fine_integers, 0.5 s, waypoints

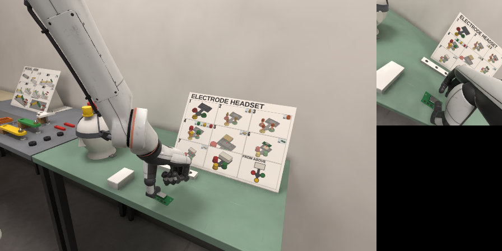R 527 -228 790, 1 1 -100, 100 -9 1, 13, tips 24 42 154, 25 91 156, 9 62 106, -14 57 94, -31 55 85. Base. Camera 81 -528 1210, 84 42 -36, 46 -89 4
52655,-22796,79031,23183,21191,190,1272,2401,4243,15438,2485,9083,15606,920,6207,10584,-1444,5692,9371,-3053,5508,8479,0,0,0

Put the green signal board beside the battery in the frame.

52565,-22559,76866,23070,21102,130,1274,2397,4238,15438,2457,9136,15632,917,6208,10595,-1450,5673,9437,-3022,5478,8448,5,17,4
